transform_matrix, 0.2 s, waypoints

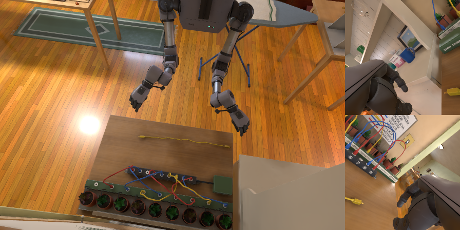R 616 -296 163, 26 -31 -92, 90 -27 35, 10, tips 15 29 124, 22 64 126, 5 43 74, -11 40 66, -27 38 59. L 638 309 100, 25 40 -88, -76 -49 -43, 11, tips 15 -28 125, 22 -65 126, 5 -43 74, -11 -41 66, -27 -38 59. Base. Camera 1176 -43 1158, -48 -4 -87, -15 99 3
right matrix: 0.356 0.898 0.259 0.616 0.911 -0.272 -0.309 -0.296 -0.207 0.346 -0.915 0.163; gripper: 0.010; thumb: 0.015 0.029 0.124; index: 0.022 0.064 0.126; middle: 0.005 0.043 0.074; ring: -0.011 0.040 0.066; little: -0.027 0.038 0.059
left matrix: 0.603 -0.759 0.245 0.638 -0.777 -0.490 0.396 0.309 -0.180 -0.429 -0.885 0.100; gripper: 0.011; thumb: 0.015 -0.028 0.125; index: 0.022 -0.065 0.126; middle: 0.005 -0.043 0.074; ring: -0.011 -0.041 0.066; little: -0.027 -0.038 0.059
base: 0.000 0.000 0.000

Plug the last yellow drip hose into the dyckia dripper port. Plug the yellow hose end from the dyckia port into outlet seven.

right matrix: 0.228 0.940 0.254 0.669 0.892 -0.097 -0.443 -0.278 -0.391 0.327 -0.860 0.147; thumb: 0.015 0.028 0.124; index: 0.022 0.064 0.125; middle: 0.005 0.043 0.073
left matrix: 0.442 -0.873 0.207 0.664 -0.812 -0.292 0.505 0.290 -0.380 -0.392 -0.838 0.095; middle: 0.005 -0.044 0.073; ring: -0.012 -0.040 0.066
